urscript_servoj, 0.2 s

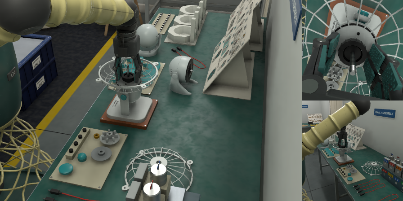R joints 126 19 62 113 118 66 -6, 604 72 163, 0 0 -100, 100 -8 0, 56. Torso joints 529. Base. Camera 858 -1042 844, -13 81 -57, 99 15 -1
servoj([2.1994, 0.3302, 1.0881, 1.9639, 2.0619, 1.1540, -0.1068])
rq_move(128)
set_torso([0.529])
set_base([0.000, 0.000, 0.0000])

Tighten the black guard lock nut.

servoj([2.1672, 0.3444, 1.1241, 1.9652, 2.0336, 1.1839, -0.3319])
